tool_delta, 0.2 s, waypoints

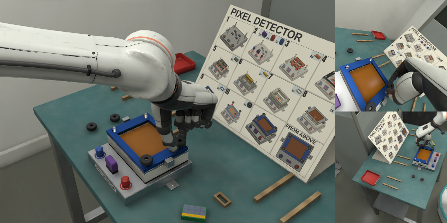R 12 517 600, 1 100 -1, 50 0 86, 7, tips 20 49 176, 21 92 179, 10 64 89, -14 61 79, -31 59 72. Base. Camera 611, -1 59 81, 100 2 0

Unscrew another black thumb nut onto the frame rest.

R502498502501502470493t501504499i502483496m500500500r500500500l501500501 B500500500
